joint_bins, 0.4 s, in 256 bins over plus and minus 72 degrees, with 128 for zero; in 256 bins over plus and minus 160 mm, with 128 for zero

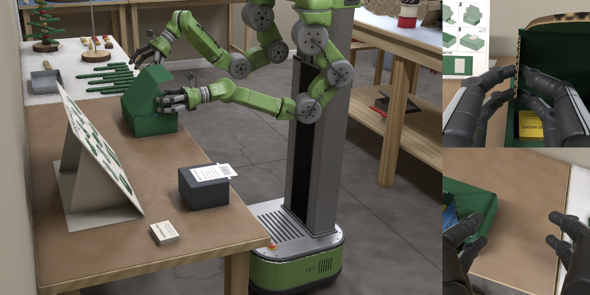R joints 8 -29 86 80 47 -110 103, 577 -213 993, 74 11 -67, 27 -95 15, 86, tips 19 -51 147, 18 51 147, -18 51 146, -18 -51 146. L joints -20 -41 65 87 -29 -34 135, 602 86 955, 100 -5 -7, -5 -100 1, 0, tips 19 6 145, 18 -6 145, -18 -7 145, -18 5 145. Torso joints 582. Base. Camera 1068 1708 1574, -36 -83 -42, -92 40 1

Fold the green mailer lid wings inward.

143 154 120 105 169 114 137 190 128 127 128 128 130 128 128 130 128 128 126 128 128 129 126 130 129 127 127 0 128 128 128 128 128 128 128 128 128 128 128 128 128 128 128 128
